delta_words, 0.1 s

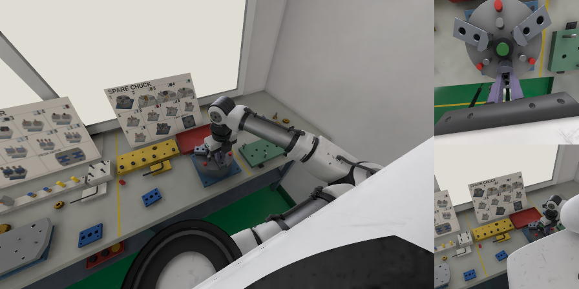R 14 472 349, 0 100 0, 84 0 54, 15. Base. Head -26 49. Camera 1448, 0 75 66, 100 0 0

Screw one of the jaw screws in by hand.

R left 1 down 1 cw 10 close 15 B500500500
